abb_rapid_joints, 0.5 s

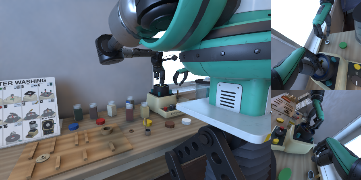R joints -61 139 14 78 -148 -45 -119, 539 -271 150, 12 24 -96, 42 87 26, 10, tips 15 35 124, 21 59 125, 4 60 125, -12 60 122, -27 62 109. L joints 76 14 -84 82 56 -56 30, 521 -113 167, 1 0 -100, -73 68 0, 0, tips 22 -42 123, 23 -53 124, 6 -56 124, -11 -43 55, -21 -41 51. Torso joints 336. Base. Camera -214 372 343, 90 -36 -24, -38 -92 -3
T_ROB_R: MoveAbsJ [-60.7,139.2,14.0,77.6,-148.1,-45.2,-119.1], vmax, fine, tool0;
T_ROB_R: g_MoveTo 9.6;
T_ROB_R: Set_thumb [15.2,34.7,124.4];
T_ROB_R: Set_index [20.8,59.0,125.3];
T_ROB_R: Set_middle [3.8,59.6,125.3];
T_ROB_R: Set_ring [-12.3,59.8,122.0];
T_ROB_R: Set_little [-27.2,61.6,109.2];
T_ROB_L: MoveAbsJ [76.3,13.6,-84.2,81.8,56.4,-56.2,30.0], vmax, fine, tool0;
T_ROB_L: g_MoveTo 0.0;
T_ROB_L: Set_thumb [21.7,-41.6,122.5];
T_ROB_L: Set_index [22.9,-52.5,124.1];
T_ROB_L: Set_middle [6.1,-56.0,124.2];
T_ROB_L: Set_ring [-10.7,-42.8,55.5];
T_ROB_L: Set_little [-21.1,-41.3,51.2];
Set_torso [335.6];
Set_base [0.0,0.0,0.0];

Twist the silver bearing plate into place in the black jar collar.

T_ROB_R: MoveAbsJ [-60.8,139.3,14.0,77.4,-148.1,-45.3,-119.1], vmax, fine, tool0;
T_ROB_R: g_MoveTo 9.8;
T_ROB_R: Set_thumb [15.1,34.7,124.5];
T_ROB_R: Set_index [20.8,59.1,125.0];
T_ROB_R: Set_middle [3.8,59.4,125.0];
T_ROB_R: Set_ring [-12.4,59.8,122.1];
T_ROB_R: Set_little [-27.3,61.5,109.2];
T_ROB_L: MoveAbsJ [76.2,13.5,-84.2,81.5,56.6,-56.2,29.7], vmax, fine, tool0;
T_ROB_L: g_MoveTo 26.5;
T_ROB_L: Set_thumb [14.4,-25.0,124.3];
T_ROB_L: Set_index [24.7,-68.8,124.9];
T_ROB_L: Set_middle [6.3,-67.7,124.9];
T_ROB_L: Set_ring [-9.7,-39.9,65.0];
T_ROB_L: Set_little [-20.7,-38.5,58.0];
Set_base [-0.1,0.1,0.0];
